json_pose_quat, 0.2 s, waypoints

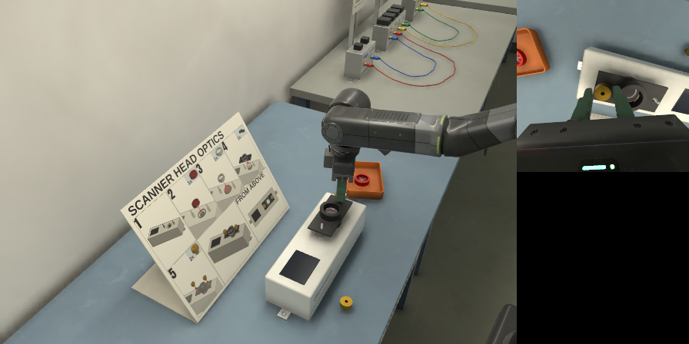R 576 25 942, -1 0 -100, -45 89 0, 32. Base. Camera 196 796 1666, 50 -61 -62, -79 -62 -3
{"arm": {"position": [0.576, 0.025, 0.942], "rotation": [0.004, 0.230, -0.973, -0.001], "gripper": 0.032}, "base": [0.000, 0.000, 0.000]}

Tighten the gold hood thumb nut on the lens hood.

{"arm": {"position": [0.577, 0.025, 0.943], "rotation": [0.000, 0.295, -0.955, 0.000], "gripper": 0.039}}
